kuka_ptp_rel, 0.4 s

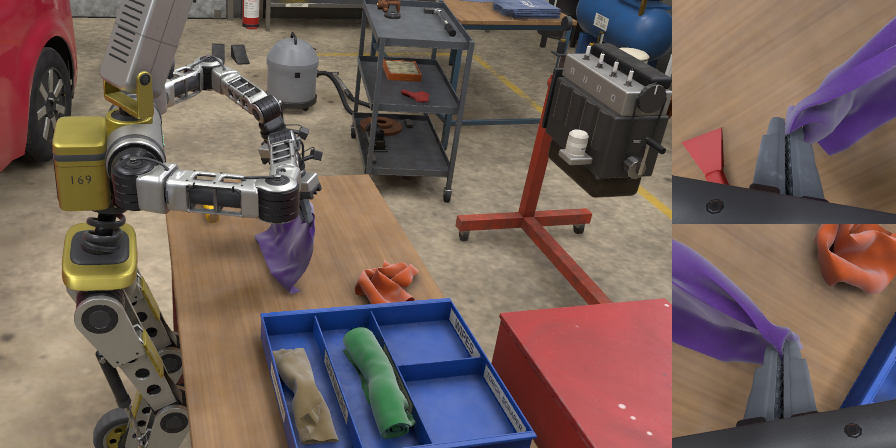R joints 93 27 -92 110 74 -87 38, 450 -61 198, 32 -1 -95, 67 -71 23, 3. L joints 93 50 -93 118 74 -81 25, 448 176 192, 32 -1 -95, -67 -71 -22, 2. Torso joints 434. Base. Camera 67 -1705 1130, 24 84 -49, 97 -23 7

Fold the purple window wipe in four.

R: PTP_REL {A1 -0.95, A2 -0.79, A3 -1.93, A4 -4.48, A5 -0.13, A6 2.99, A7 -2.93}
R: GRIP(4.1)
L: PTP_REL {A1 -1.79, A2 -2.08, A3 -0.79, A4 -4.77, A5 -0.59, A6 1.48, A7 -2.05}
L: GRIP(1.2)
SET_torso({t1 -1.0})
